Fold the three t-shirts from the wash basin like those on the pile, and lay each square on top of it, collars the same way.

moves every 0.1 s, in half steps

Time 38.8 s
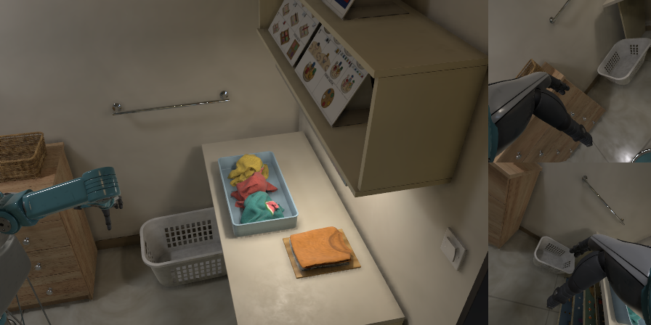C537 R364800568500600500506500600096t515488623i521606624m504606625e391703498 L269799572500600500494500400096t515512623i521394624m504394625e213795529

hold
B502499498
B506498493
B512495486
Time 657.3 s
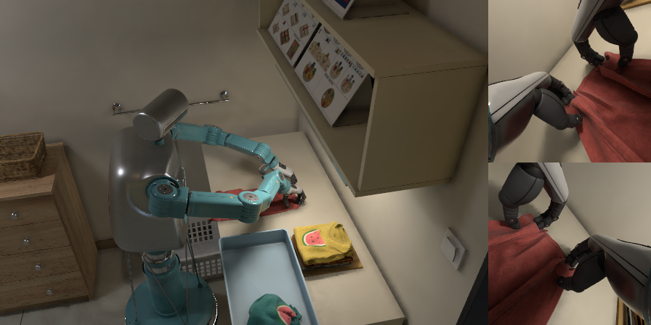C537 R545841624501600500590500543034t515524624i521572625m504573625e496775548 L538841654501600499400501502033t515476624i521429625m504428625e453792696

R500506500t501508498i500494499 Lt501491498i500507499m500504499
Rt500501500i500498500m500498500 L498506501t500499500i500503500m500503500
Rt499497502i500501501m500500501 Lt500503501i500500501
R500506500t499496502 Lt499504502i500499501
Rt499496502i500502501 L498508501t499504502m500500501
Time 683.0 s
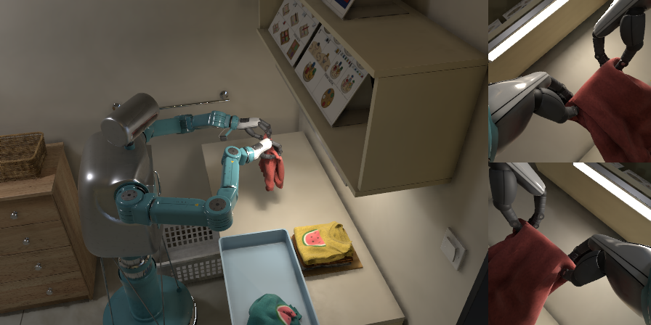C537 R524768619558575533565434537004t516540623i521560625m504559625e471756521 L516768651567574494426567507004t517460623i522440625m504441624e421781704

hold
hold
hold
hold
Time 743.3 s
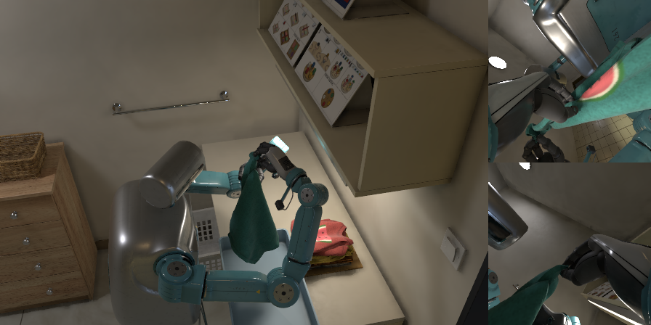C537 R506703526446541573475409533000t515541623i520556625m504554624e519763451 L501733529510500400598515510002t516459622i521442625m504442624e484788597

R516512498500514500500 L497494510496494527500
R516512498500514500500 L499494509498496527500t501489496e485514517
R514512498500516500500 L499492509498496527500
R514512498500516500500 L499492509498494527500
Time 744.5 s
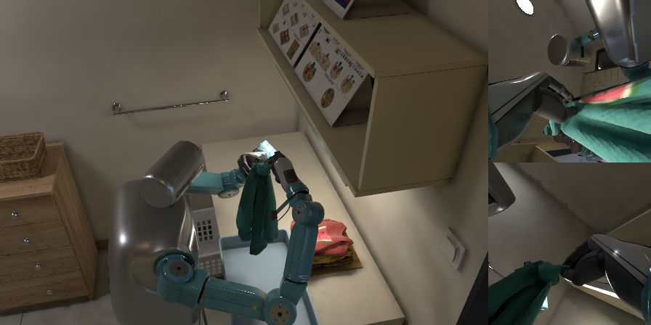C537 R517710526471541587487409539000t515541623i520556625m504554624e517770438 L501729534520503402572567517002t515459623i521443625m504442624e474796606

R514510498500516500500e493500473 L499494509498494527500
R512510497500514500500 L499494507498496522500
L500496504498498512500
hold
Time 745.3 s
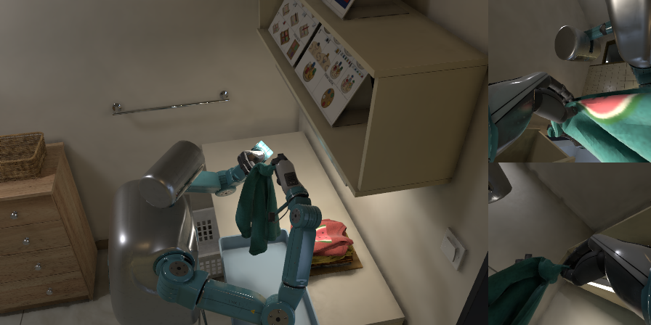C537 R519712525478541589490409540000t515541623i520556625m504554624e516770434 L501728535522505403563576518002t515459623i521443625m504442624e470797610

R502500499 L500500500500498504500
R503502497500502500500t502511496i500491496m500499499 L499498503499496513500
R504502494500506500500t501503499i500496498m500501500 L500496506498492522500
R505504491500506500500t501490501i501507500m500510501 L501496508499490529500e478508520
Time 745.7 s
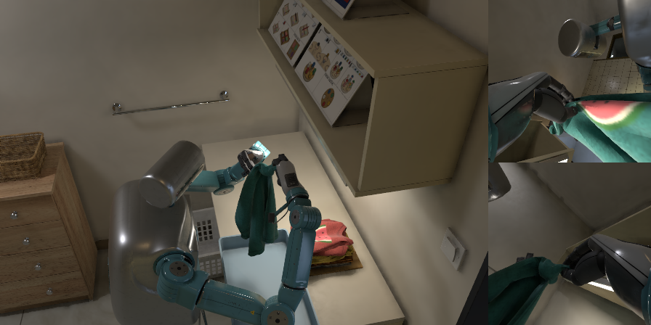C537 R520712525480541589491409540000t515541623i521557625m504555624e515770433 L501727536526507404553583520002t514459623i521443625m504442624e468797612

R506506489500506500500t500492502i500504501m500505501 L499496509497490531500
R509508485501504502500t500486502i500510501m500510501 L501494508497490529500e477504522
R508508484503502501500t500494501i500504500m500503500 L501494508496490527500
R510510481504502500500t500492500i500507500m500508500 L501492508496492527500
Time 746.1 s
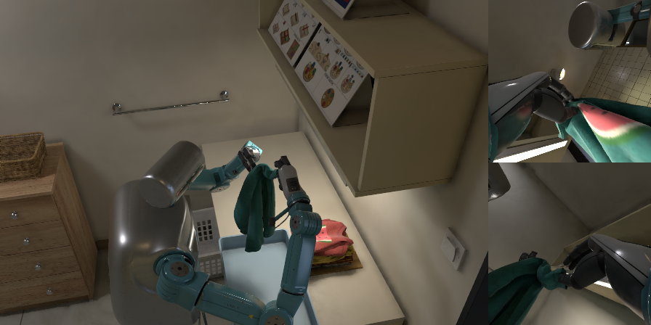C537 R521714522482540590492408539020t515529625i521565626m504564625e514772430 L501726538530510405535591521002t514459623i521443625m504442624e463798617

R510512481504502500500t500499500i500501500m500501500 L502492510498492527500
R509512479t500495500i500505500m500506500 L502492510498490527500
R507510480503502501500t500498500i500502500m500501500 L500492511498490527500
R510510481504502500500t500493500i500507500m500507500 L500492511496490527500
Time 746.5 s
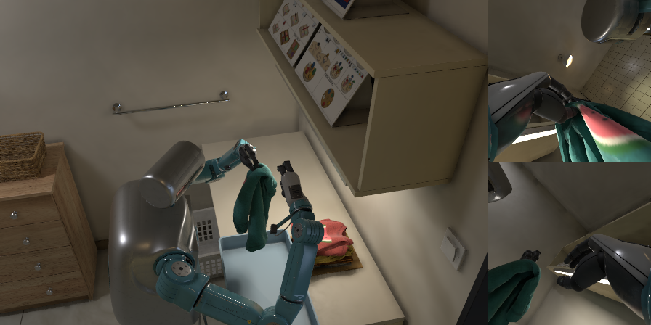C537 R523716517484537591493407536029t515525624i521569625m504569625e512776428 L502725540534516407512597521002t514459623i521443625m504442624e458792626

R510510481504502500500t500490500i500510500m500510500 L502492510497492525500
L502496506498496516500e486480519
Le503510492
Le516530474
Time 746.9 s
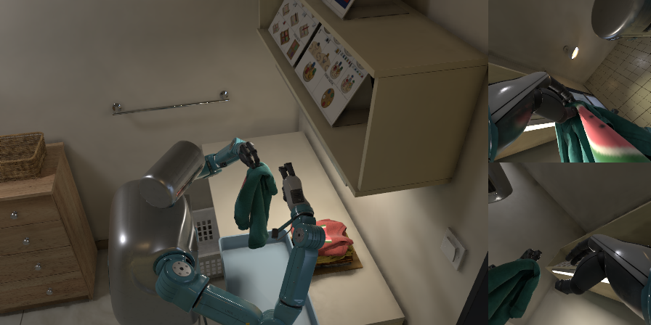C537 R524717515484536592494407535048t515516624i521578625m504579625e511778427 L502724541535518408502598520002t513459623i521443625m504442624e454789630

Le521536466
R501502497t501499500i500501500 L500498500501498502500e515530468
R503506492 L501496504499494513500
R506512487503502503500 L503494507499492520500
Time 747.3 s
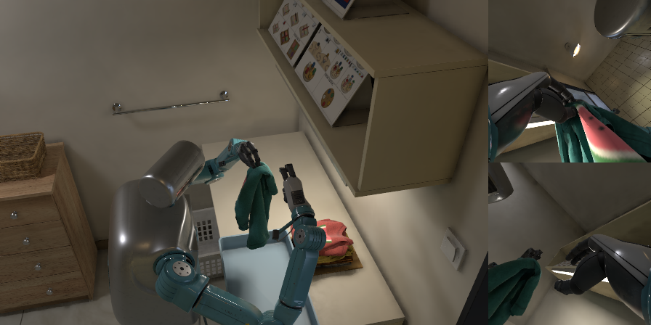C537 R525717515484536592494407535049t515515624i521579625m504579625e511779426 L502724541536519409498598520002t513459623i521443625m504442624e456793626

R504518490503504514500t500499500 L504492511502488516500m501504499
R503524492503506525500 L506492510504484511500
R500528496501506530500e476518462 L506490510507482506500
R501530497501506530500 L506490510506482504500e463426543
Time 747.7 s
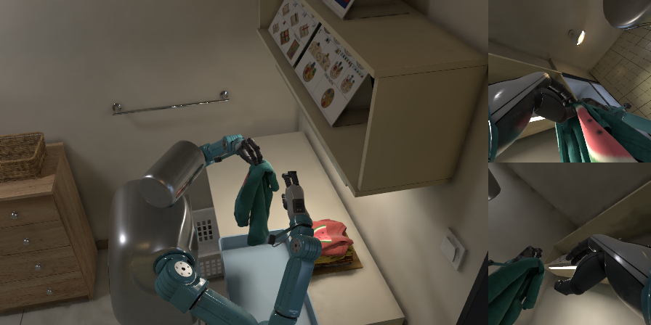C537 R525723513482531594512406533050t515514624i521579625m504579625e507783421 L504722544545526414487597522002t513460623i521444625m505442625e450780636

R503530497501506530500 L506490510507482506500t503487495e461424537
R504532499501508530500 L504492511507482506500
R501532497501508530500 L504492509507482506500
R501532497501506530500 L506492509507482506500
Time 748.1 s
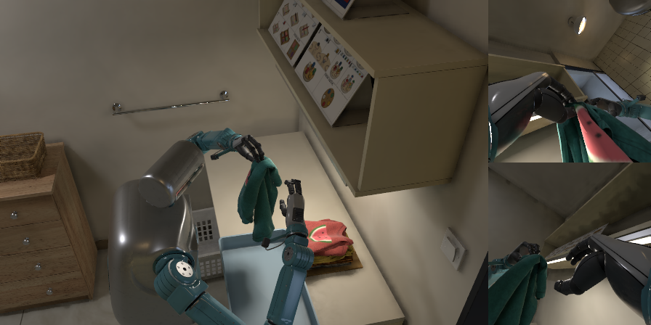C537 R526728513481526595531410531050t515514624i521579625m504579625e501785414 L505721546553531421481595525002t513460623i521444624m505442625e444768642

R503530497503506529500 L508490510507482506500
R503530497503506529500 L507490508506482504500
R501530497501506530500 L506488509506482504500
R501530497501506530500 L506488509507482506500i500510497
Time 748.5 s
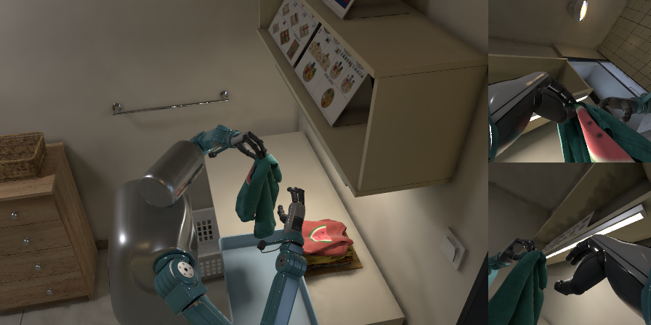C537 R526735512480520596553420527050t515514624i521579625m504579625e496785407 L507719549562537431473593526002t513460623i521444624m505442625e447768641

R501532497501508530500 L506488509509482505500
R501532497501508530500 L506490509508482503500
R500532500501506530500 L506492509506482504500m500505498
R500534500501506530500 L506492510507480506500
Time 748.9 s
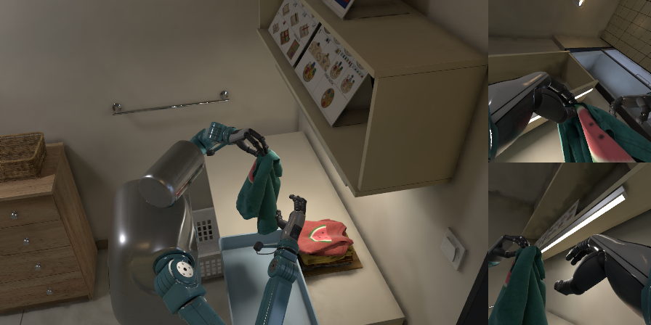C537 R526742512481514597570433523050t515514624i521579625m504579625e492778399 L509717551569543442467590527002t513460623i522445625m505442625e449765640

R499538503500506528500 L508490510505480507500
R497538503500506528500 L507490508505480507500
R498538505500506528500 L509492505503480507500
R498538505502508527500 L509492505503480507500
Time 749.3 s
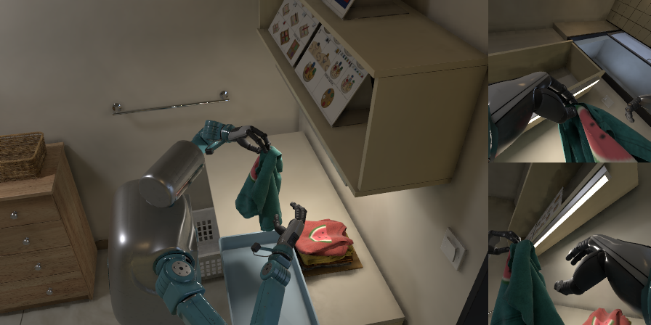C537 R526748513483510598582446520050t515514624i521579625m504579625e490769395 L511716553574547452459588524002t513461623i522445625m505443624e454760639

R499540507502508527500 L509492505504480509500
R495540509500506528500 L509492507506478509500
R495540509500506528500 L511492506505478507500
R495540509500506528500 L511494506503480507500
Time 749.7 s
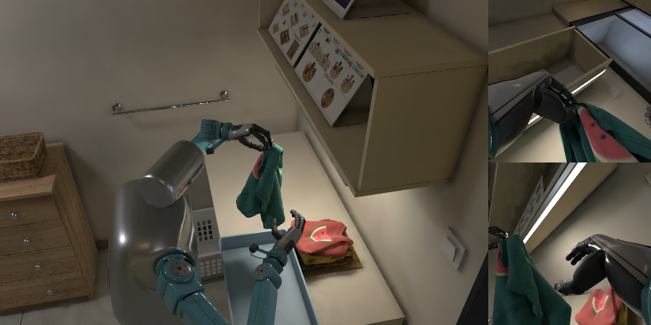C537 R525758514487505599593466514050t515514624i521579625m504579625e491766395 L513714555578553467450585520002t513461623i522445625m505443624e459753636

R497540508500506528500 L511492506503480507500
R497538508500506528500 L510492504503480507500
R497538508500506528500 L510492504503480507500
R495540509500506528500 L511492506503478507500
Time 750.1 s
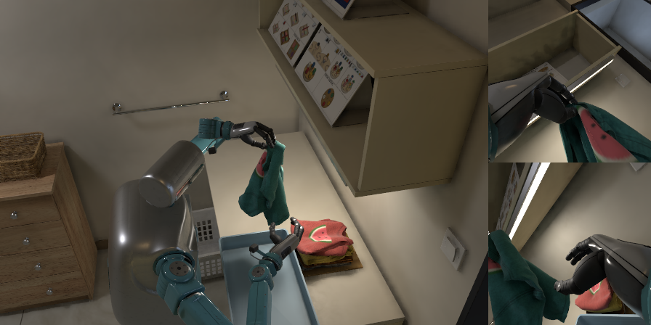C537 R525766516491502600599486510050t515514624i521579625m504579625e492767396 L516713556578558479443581513002t513461623i522445625m505443624e464746632

R495540509500506528500 L509492507505478507500
R497536508502506525500 L508492503505482507500
R497522503 L505494502502488506500
R498508501500502504500 L501498502
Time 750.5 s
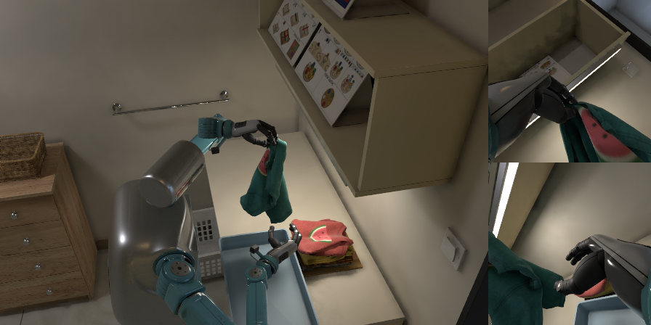C537 R524772517494500600600500506050t515514624i521579625m504579625e494769398 L517712558578562489439578508001t513461623i522446625m505443624e467740628

hold
hold
hold
hold
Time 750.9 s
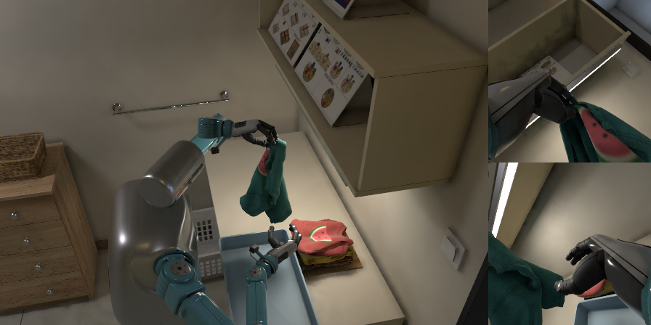C537 R524772517494500600600500506050t515514624i521579625m504579625e494769398 L517712558578562489438578508001t513461623i522446625m505443624e467740628

hold
hold
hold
hold
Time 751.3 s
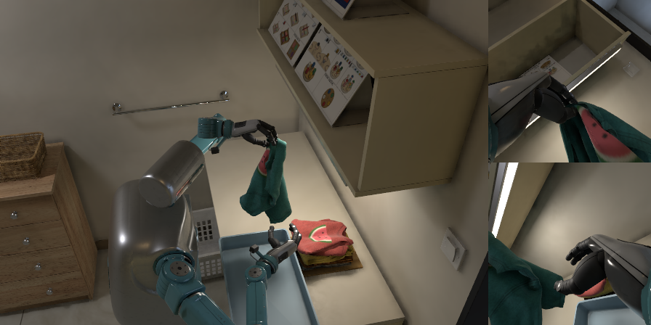C537 R524772517494500600600500506050t515514624i521579625m504579625e494769398 L517712558578562489439578509001t513461623i522446625m505443624e467740628

hold
hold
hold
hold
hold
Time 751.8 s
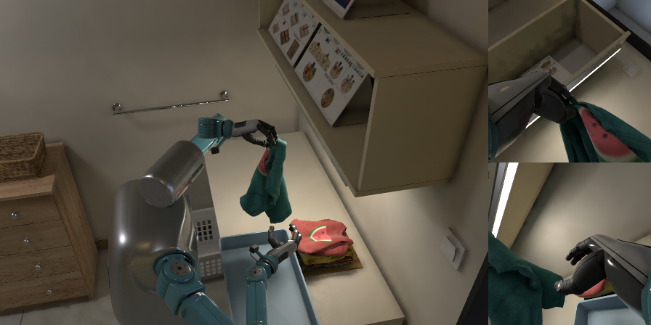C537 R524772517494500600600500506050t515514624i521579625m504579625e494769398 L517712558578562489439578508001t513461623i522446625m505443624e467740628

hold
R499498503
R495492515
R490482528
R484478535
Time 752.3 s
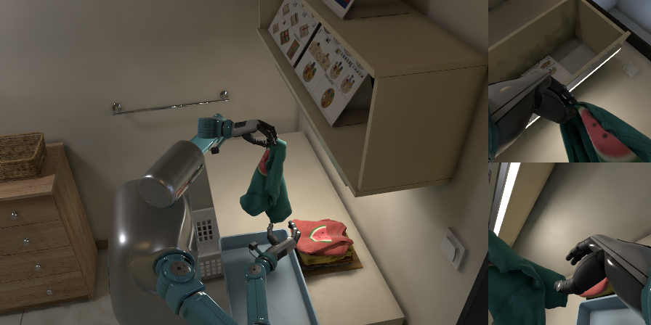C537 R523770519494500600600500506050t515514624i521579625m504579625e496769400 L517712558578562489439578509001t513461623i522446625m505443624e467740628

R483478537e538484534
R483476537500498500500e542462539 Le495496504
R485476536e543442543
R486474536e538428547
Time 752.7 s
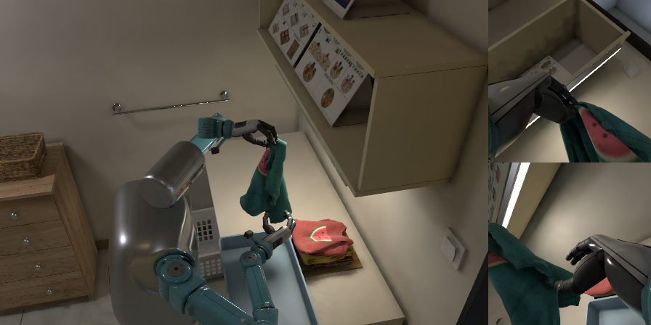C537 R520766527493500600600500507050t515514624i521579625m504579625e505762408 L517712558578562489439578509001t513461623i522446625m505443624e467739628

R488476535e533422549
R494484522e518444534
hold
hold
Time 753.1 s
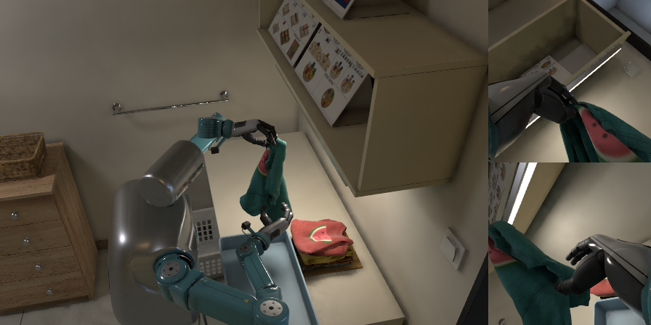C537 R518762533493500600600500507050t515514624i521579625m504579625e509751415 L517712558578562489439578508001t513461623i522446625m505443624e466739628

hold
hold
hold
hold
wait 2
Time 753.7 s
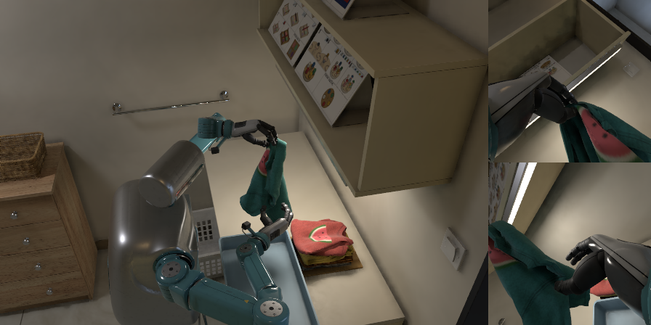C537 R518762532493500600600500507050t515514624i521579625m504579625e509751415 L517712558578562489439578508001t513461623i522446625m505443624e466739628

hold
hold
R500502511
R501502523t500501500i500499500e516490530
R501502530
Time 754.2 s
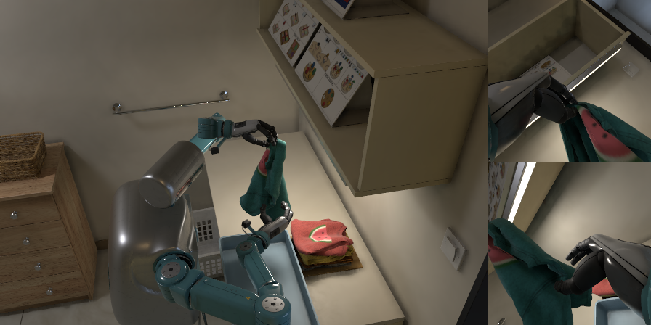C537 R518762535493500600600500507050t515514624i521579625m504579625e510750418 L517712558578562489439578509001t513461623i522446625m505443624e466739628

R501504530e518484538
R500502528e515480537
R500502526e512478536
R502502527e511476539
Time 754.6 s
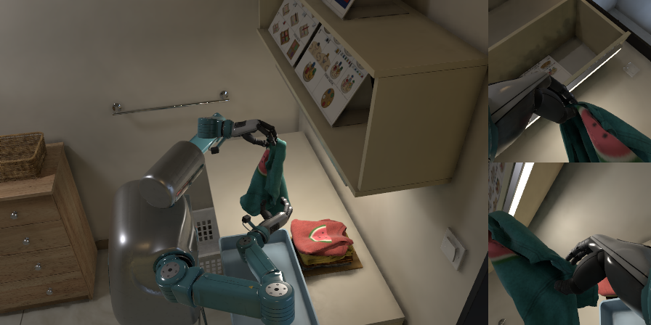C537 R518762541493500600600500507049t515515624i521579625m504579625e514747425 L517712558578562489439578509001t513461623i522446625m505443624e467739628

R502502527e509476539
R502500516500502500500
hold
hold
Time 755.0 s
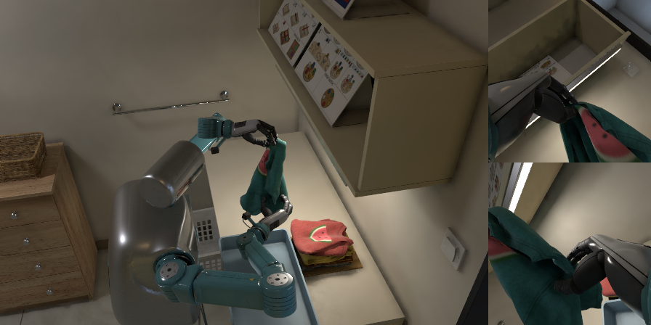C537 R519763544494500600600500506049t515515624i521579625m504579625e515744431 L517712558578562489439578509001t513461623i522446625m505443624e466739628

R500500500
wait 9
Rt500503500i500497500m500497500
Ri500498500m500499500
R499500503t500510498i500494499m500497499e500494506
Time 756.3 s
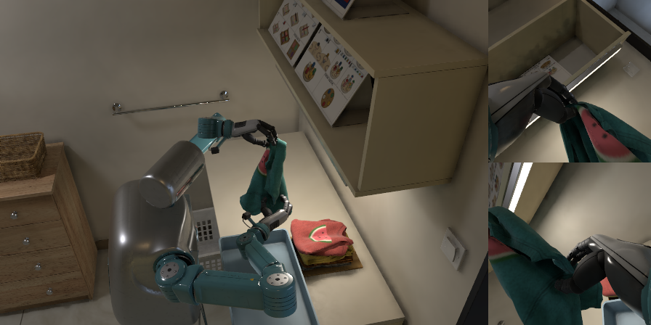C537 R519763544494500600600500506045t515517624i521577625m504577625e515744431 L517712558578562489439578509001t513461623i522446625m505443624e466739628

Rt501516497i500490498m500495499
Rt501517497i500489498m500494499
R502502499501500502500i500491499m500494499
Rt500508498i500494499m500494499
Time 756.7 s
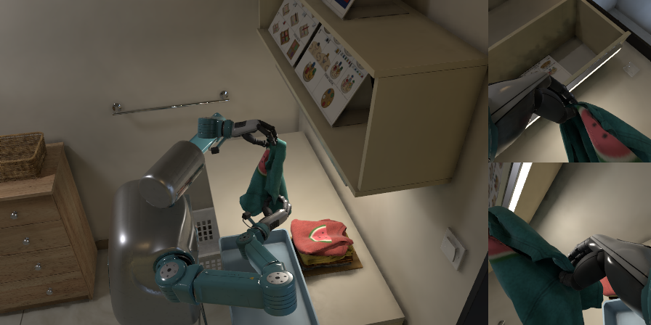C537 R519763544494500600600500506020t516533622i521566624m504572624e515743431 L517712558578562489439578509001t513461623i522446625m505443624e466739628

R500500500500500500500t499490503i500505502m500500501
Rt499493503i500503502
Rt500500501i500499501m500500501
Rt501512497i500490498m500496499
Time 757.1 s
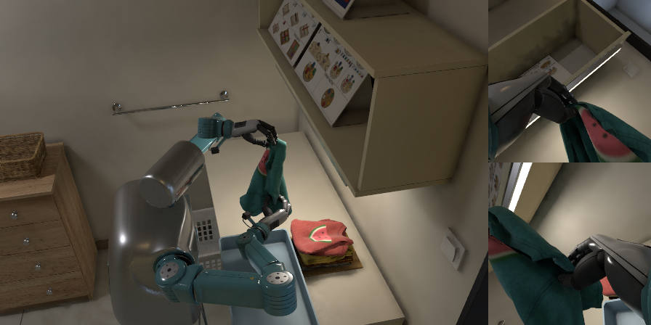C537 R519763544494500600600500506022t516531623i521565625m504570625e515743431 L517712558578562489439578508001t513461623i522446625m505443624e466739628

Rt501515496i500489497m500494499
Rt499492502i500505501m500499501
Rt499485503i500511502m500503501
hold
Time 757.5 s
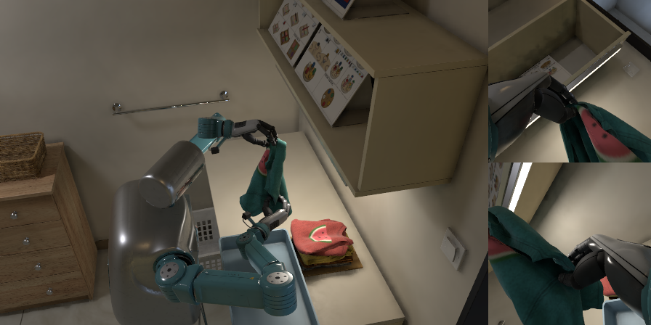C537 R519763544494500600600500506021t516531624i521565625m504568625e515743431 L517712558578562489439578508001t513461623i522446625m505443624e466739628

hold
hold
hold
hold
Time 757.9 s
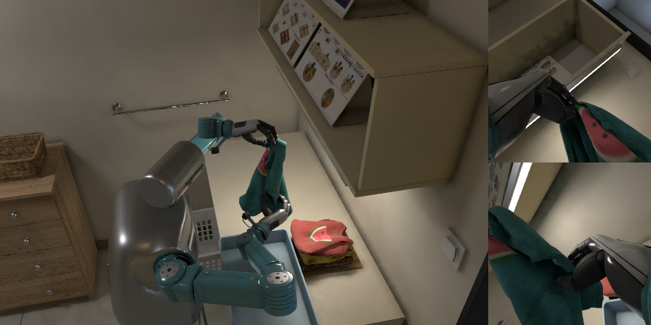C537 R519763544494500600600500506032t515524624i521570625m504570625e515743431 L517712558578562489439578509001t513461623i522446625m505443624e466739628

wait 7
Rt500502500i500498500m500498500
R501500502t500508500i500492500m500493500e500492504
Rt500512500i500488500m500488500
R501500504t500503500i500498500m500499500
Rt501509498i500494498m500497499
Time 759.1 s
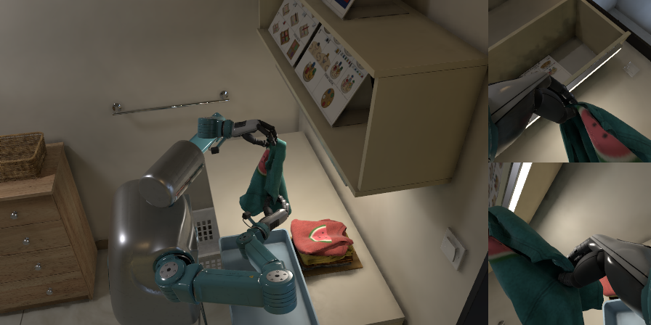C537 R519763545494500600600500506015t515532624i521562626m504562625e515742432 L517712558578562489439578509001t513461623i522446625m505443624e466739628

R501500502t500501500i500497500m500498500
R499500503t500503500
Rt499501501i500497501m500496501
Rt499503500i500495500m500495500
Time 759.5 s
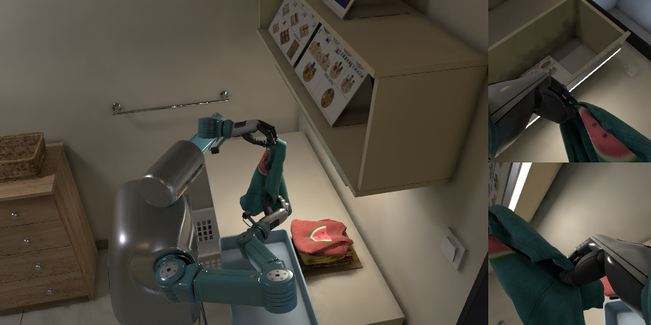C537 R519763545494500600600500506009t515535624i521558626m504560625e515742433 L517712558578562489439578508001t513461623i522446625m505443624e466739628

Rt500504500i500494500m500495500
Rt500505500i500494500m500494500
Ri500494499m500495500
Rt500504500i500493499m500494500
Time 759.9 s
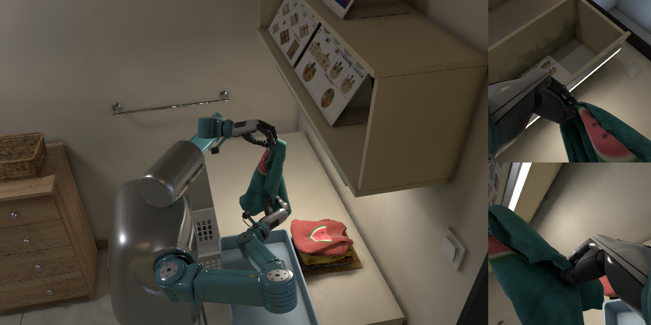C537 R519763545494500600600500506000t515538625i521553626m504553626e515742433 L517712558578562489439578509001t513461623i522446625m505443624e466739628

Rt500506500m500494500
Rt500507499m500495499
Rm500498499
Rt502515495i499491496m500495497
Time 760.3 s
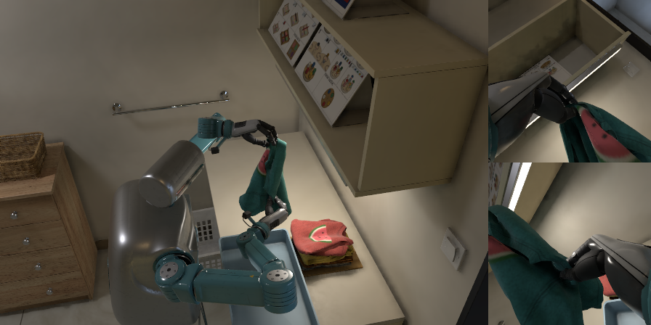C537 R519763545494500600600500506000t514538626i522550626m504550626e515742433 L517712558578562489439578509001t513461623i522446625m505443624e466739628

Rt502521492i498487494m501493496
Rt503523491i498486494
hold
hold
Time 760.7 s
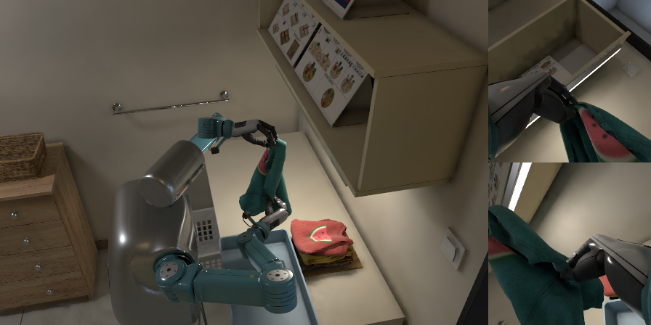C537 R519763545494500600600500506000t513538625i519549625m505549626e515742433 L517712558578562489439578509001t513461623i522446625m505443624e466739628

hold
hold
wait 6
R502496495500498489500
R504490490499496481500 L499500503
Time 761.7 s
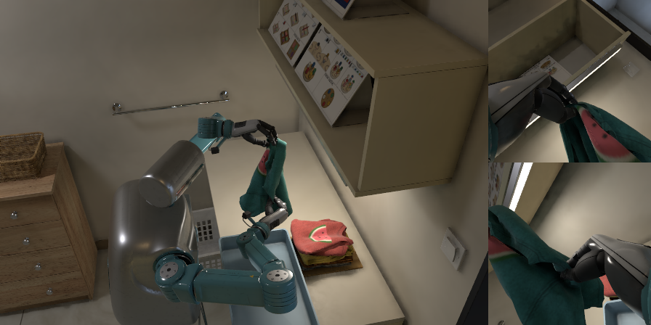C537 R519763545493500600600499507000t513538625i519549625m505549626e515742432 L517712558578562489439578508001t513461623i522446625m505443624e466739628

R506488487499496477500 L497500503
R504488488498496475500 L498500505
R502490488498496475500e494496485
R502488488499496477500 L499500503
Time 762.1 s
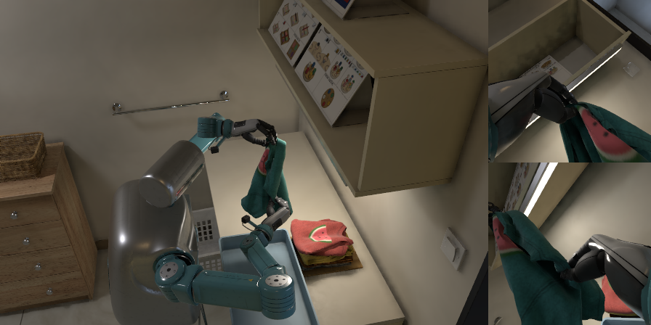C537 R520760543491502600598482509000t513538625i519549625m505549626e514742428 L516712559578562489439578508001t513461623i522446625m505443624e466740629

R504488488501496476500 L499500503
R504488488500496474500 L499498503
R504490490498496475500 L499500503
R506488489499496477500 L500500504
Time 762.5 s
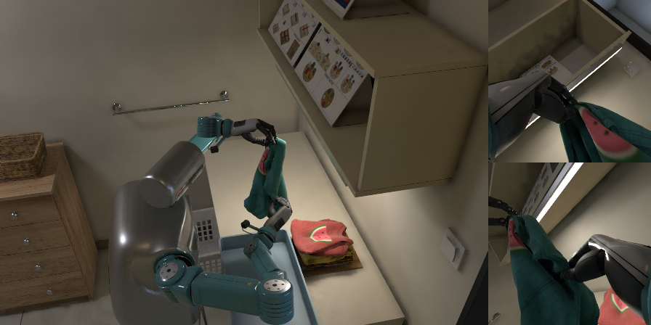C537 R520758540489505599593465512000t513538625i518549625m505549626e513742424 L516712559578562489439578509001t513461623i522446625m505443624e465740629

R506488489499496477500
R506488487499496477500 L501500504499500498500
R504488488498496475500e491496484 L500498504
R506488489498496475500
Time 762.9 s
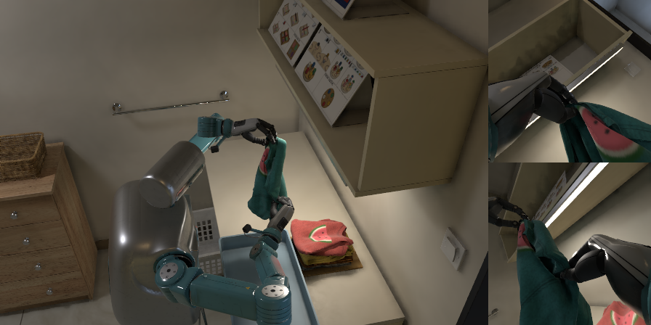C537 R521755537487508599584448515000t513538626i518549625m505549626e511743420 L516712560578561489439579508001t513461623i522446625m505443624e465740630

R504490490499496477500 L497500503
R504490490500496478500 L499500503
R502494495500498485500
hold
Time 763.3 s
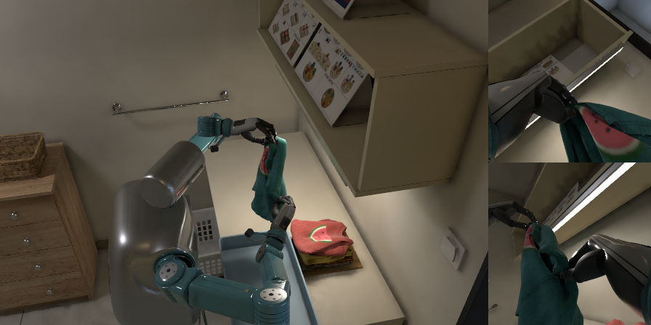C537 R522754536486511598575436517000t513538626i518549625m505549626e510743418 L516712560578561489439579508001t513461623i522446625m505443624e464741630

R500500500
hold
L500500500
hold
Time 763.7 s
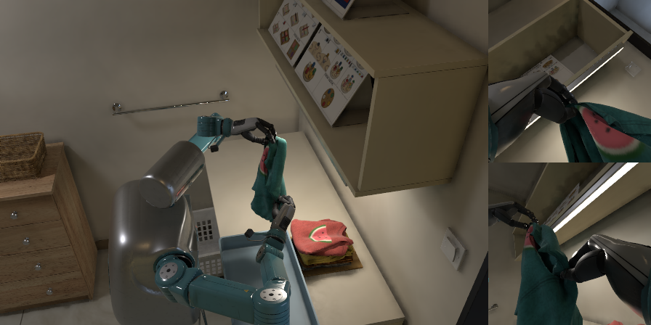C537 R522754536486511598574436517000t513538626i518549625m505549626e510743418 L516711560578561489439579508001t513461623i522446625m505443624e464741630

hold
hold
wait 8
Re500528489
Re498552484
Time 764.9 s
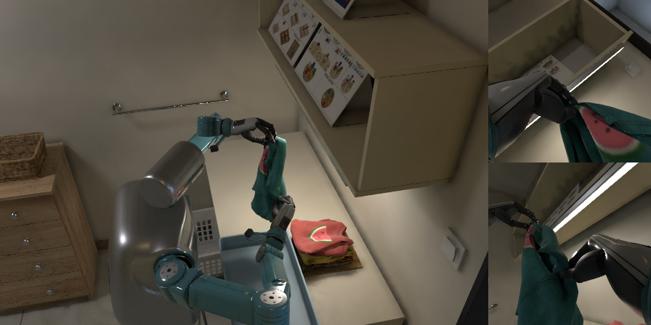C537 R522754536486511598575436517000t513538626i518549625m505549626e510745417 L516712561578561489439579508001t513461623i522446625m505443624e464741630

Re497560482
Re495556487
Re496558489
R500498500e494554491
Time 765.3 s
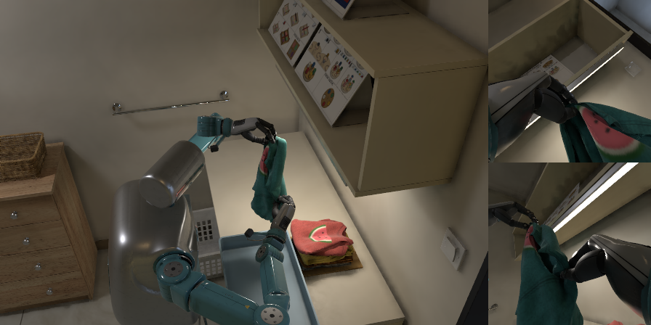C537 R522754536486511598575436517000t513538626i518549625m505549626e509757414 L516712561578561489439579508001t513461623i522446625m505443624e464740630

R500494496500498494500e493540492 L498500501
R501482493499498481500 L499500503
R501478491498498473500 L498500505
R501474491499496470500 L499502507500502500500
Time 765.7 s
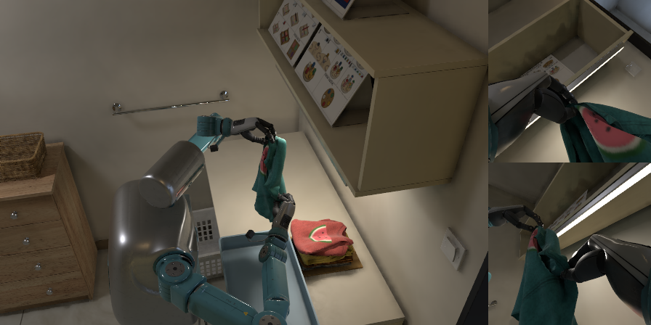C537 R522751534486513598567428519000t513538626i518549625m505549625e507761412 L516712561578561489439579508001t513461623i522446625m505443624e464741631

R501472491499496470500 L498500505
R501474493499496470500 L500500504
R500474494499496470500 L500500504
R501476491497496471500 L500502504
